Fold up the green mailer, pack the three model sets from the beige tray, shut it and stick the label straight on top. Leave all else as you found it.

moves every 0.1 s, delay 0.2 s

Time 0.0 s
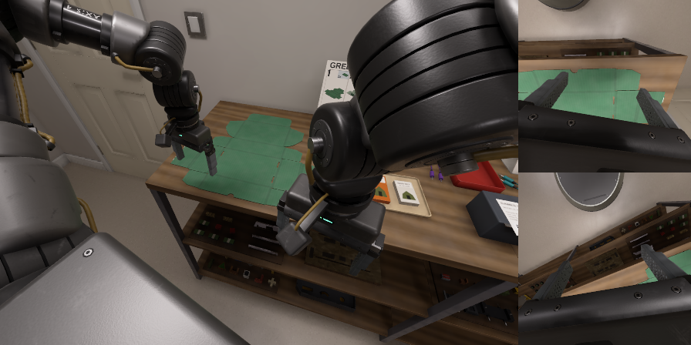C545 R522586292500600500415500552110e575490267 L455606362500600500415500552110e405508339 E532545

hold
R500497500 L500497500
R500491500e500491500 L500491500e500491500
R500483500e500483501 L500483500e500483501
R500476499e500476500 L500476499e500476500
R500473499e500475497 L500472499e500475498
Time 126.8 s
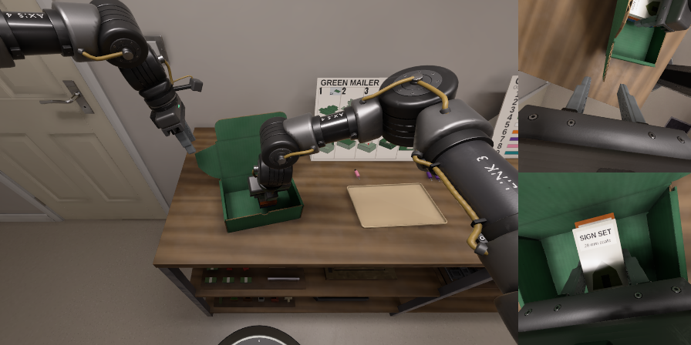C549 R503647353492593536598500521051e562551329 L453603364526597499522493403043e397521316 E500549

R501515499
R501510499
hold
hold
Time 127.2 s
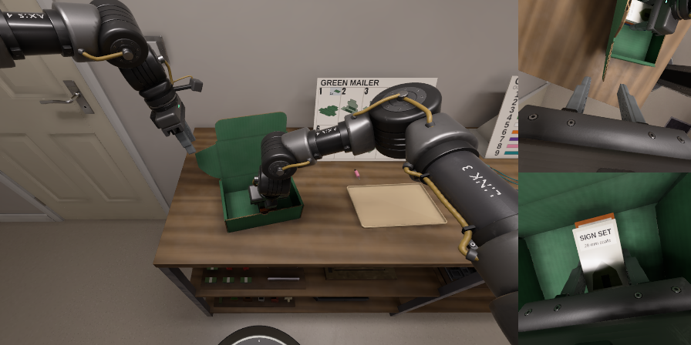C549 R503655353492593536598500521051e561558329 L453603364526597499522493403043e397521316 E500549

hold
R500500500500500500500
R500500500500500500519
hold
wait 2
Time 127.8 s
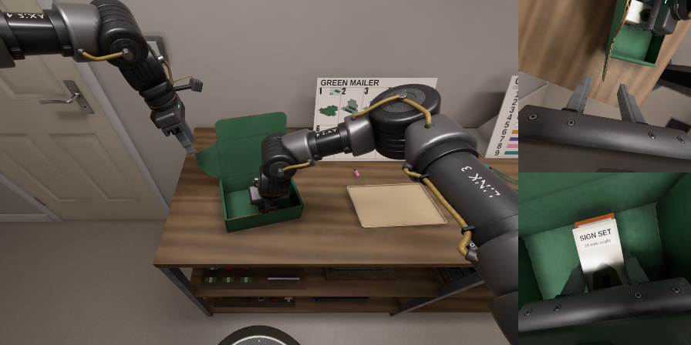C549 R503655353492593536598500521052e561558329 L453603364526597499522493403043e397521316 E500549

hold
hold
R502489495
R504468488
R507451483
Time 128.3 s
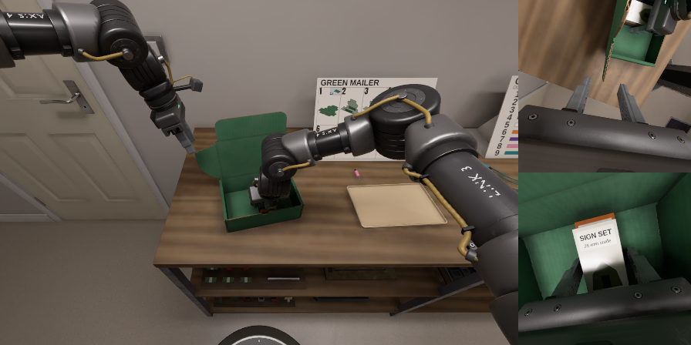C549 R503655353492593536598500521070e561558329 L453603364526597499522493403043e397521316 E500549

R510445482
R514449488500494499500
R519454499502485499500e535463494
R524462508503476499500e547472491
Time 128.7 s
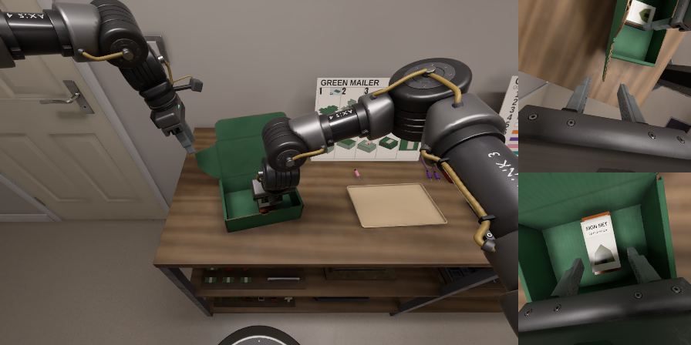C549 R506638347492593537598500521070e565546329 L453603364526597499522493403043e397521316 E500549

R526473515503471499500e556483488
R526481518503468499500
R524482518503468499500
R523482518504468499500
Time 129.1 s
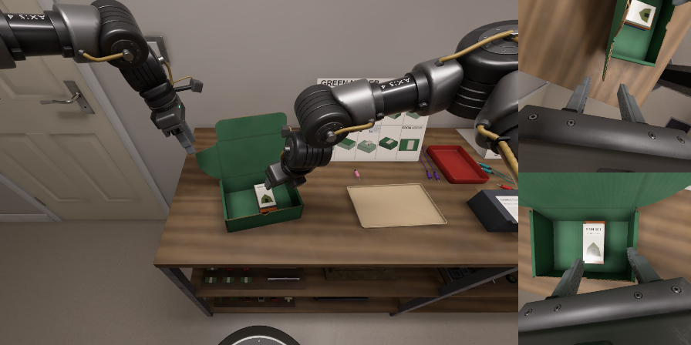C549 R515623350482591536587497549070e583534326 L453604364526597499522493403043e397521316 E500549

R524482519504467499500
R525482518504467499500
R525483518504468499500
R526484518504468499500e518491488
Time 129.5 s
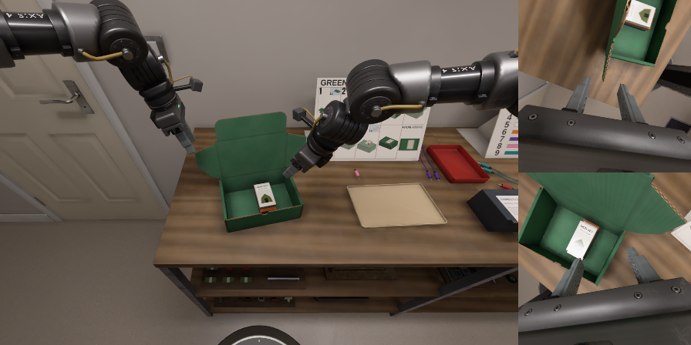C549 R525615357468590529556493583070e602533319 L453603364526597499522493403043e397521316 E500549

R526483518504467499500e511488491
R523484521502468499500e498488498
R520487526498469499500e478487508
R512494529494476498500e457490518
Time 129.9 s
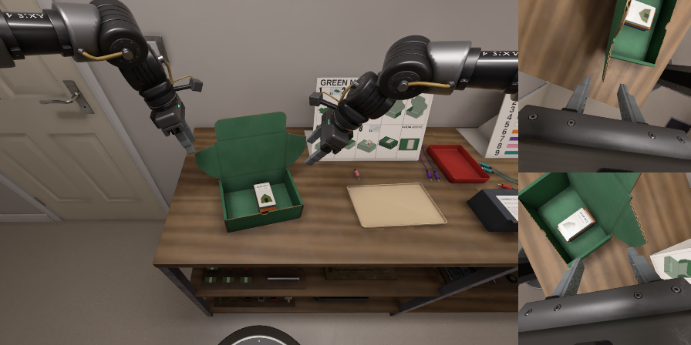C549 R536608365459589517513487598070e610530314 L453603364525597499522493403043e397521316 E500549

R501501529490487498500e443496523
R493507527487496497500
R490508525486499497500
R492504516
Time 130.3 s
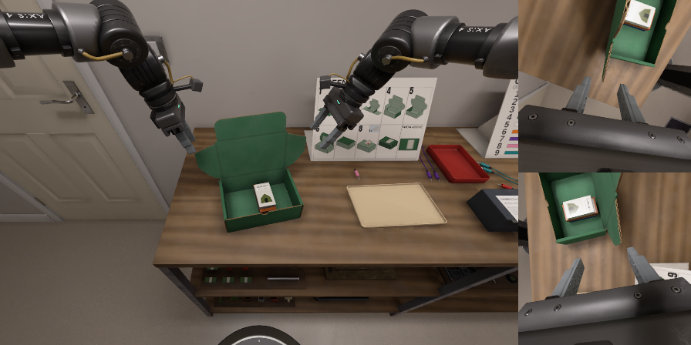C549 R541605376457590496480495598070e595526320 L453603364525597499522493403043e397521316 E500549

R496501507497500499500
hold
hold
hold
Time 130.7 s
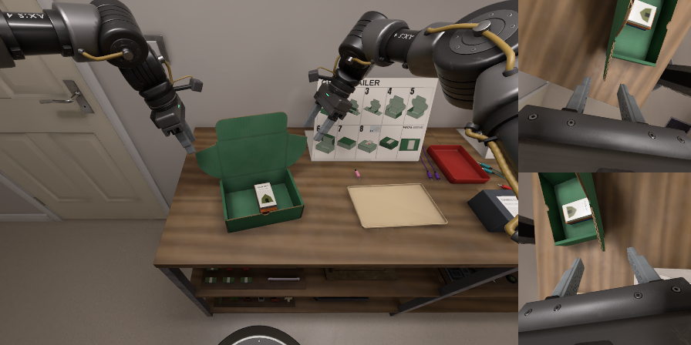C549 R539607383460590484478508597070e575531326 L453604364526597499522493403043e398521316 E500549

R499500500
hold
R499500499
hold
